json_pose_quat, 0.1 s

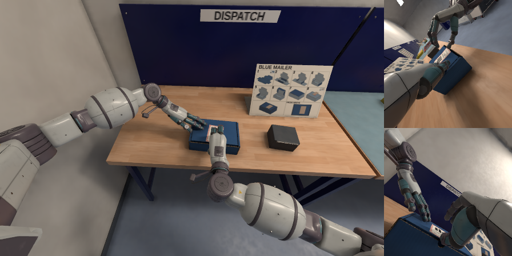R 550 -80 119, 81 -7 -59, 58 -5 81, 36, tips 22 26 153, 30 83 155, 5 83 154. L 673 93 55, 21 -10 -97, 18 98 -6, 35, tips 73 -128 92, 38 -178 118, 7 -189 125. Base. Camera 105 4 695, 65 3 -76, 5 -100 0
{"right": {"position": [0.550, -0.080, 0.119], "rotation": [0.334, 0.656, 0.602, 0.308], "gripper": 0.036, "thumb": [0.022, 0.026, 0.153], "index": [0.030, 0.083, 0.155], "middle": [0.005, 0.083, 0.154]}, "left": {"position": [0.673, 0.093, 0.055], "rotation": [0.107, 0.088, 0.990, -0.040], "gripper": 0.035, "thumb": [0.073, -0.128, 0.092], "index": [0.038, -0.178, 0.118], "middle": [0.007, -0.189, 0.125]}, "base": [0.000, 0.000, 0.000]}

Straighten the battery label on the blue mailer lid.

{"right": {"position": [0.565, -0.081, 0.121], "rotation": [0.288, 0.678, 0.623, 0.265], "gripper": 0.031, "thumb": [0.021, 0.028, 0.153], "index": [0.030, 0.077, 0.155], "middle": [0.005, 0.078, 0.154]}, "left": {"position": [0.673, 0.093, 0.054], "rotation": [0.107, 0.087, 0.990, -0.038], "thumb": [0.072, -0.128, 0.092], "index": [0.037, -0.178, 0.119], "middle": [0.007, -0.189, 0.126]}}
